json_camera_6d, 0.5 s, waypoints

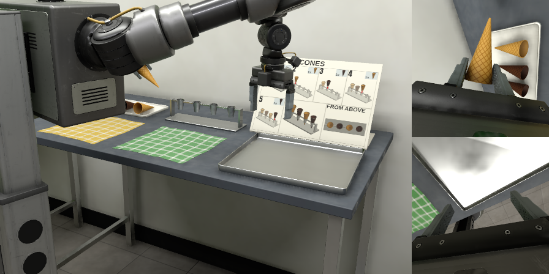R 183 -76 1270, 0 95 32, 71 23 -67, 110. L -255 -269 1839, 38 53 76, -73 67 -11, 46. Base. Camera 1369, 0 -95 -32
{"right": {"position": [0.183, -0.076, 1.270], "rotation": [0.704, -0.225, 0.674, 0.710, 0.229, -0.666], "gripper": 0.110}, "left": {"position": [-0.255, -0.269, 1.839], "rotation": [0.566, 0.513, -0.645, -0.732, 0.673, -0.106], "gripper": 0.046}, "base": [0.000, 0.000, 0.000]}

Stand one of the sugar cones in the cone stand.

{"right": {"position": [0.182, -0.076, 1.270], "rotation": [0.704, -0.225, 0.674, 0.710, 0.229, -0.665], "gripper": 0.110}, "left": {"position": [-0.150, -0.263, 1.780], "rotation": [-0.169, 0.911, -0.375, -0.840, 0.066, 0.539], "gripper": 0.044}, "base": [0.000, 0.000, 0.000]}
